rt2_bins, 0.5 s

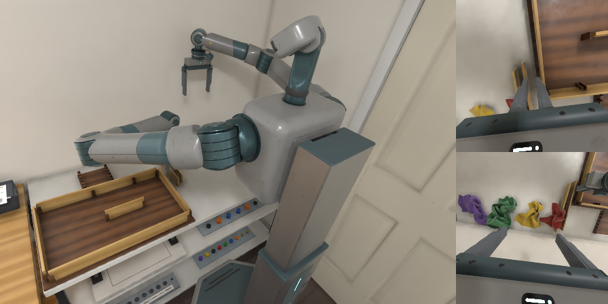R 718 -81 371, 0 0 -100, 0 100 0, 128. L 527 162 82, -1 0 -100, -1 100 0, 20. Base. Camera -352 576 855, 63 -55 -56, -59 -80 12

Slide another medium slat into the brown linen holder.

0 128 128 128 128 128 128 0 173 116 122 128 128 128 216 128 128 128
